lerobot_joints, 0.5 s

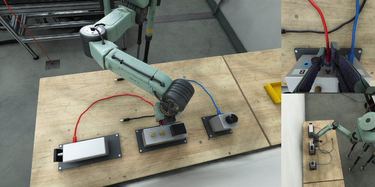R joints 42 104 -83 83 103 -99 43, 791 8 72, -1 0 -100, 0 100 0, 12. Torso joints 569. Camera 928 -151 675, -40 15 -90, 20 98 7
{"j1.pos": 42.0, "j2.pos": 104.0, "j3.pos": -83.3, "j4.pos": 83.0, "j5.pos": 103.3, "j6.pos": -98.6, "j7.pos": 42.9, "grip.pos": 10, "t1.pos": 568.8}

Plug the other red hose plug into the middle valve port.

{"j1.pos": 40.8, "j2.pos": 103.8, "j3.pos": -83.5, "j4.pos": 80.8, "j5.pos": 102.6, "j6.pos": -98.7, "j7.pos": 41.9, "grip.pos": 0, "t1.pos": 568.8}
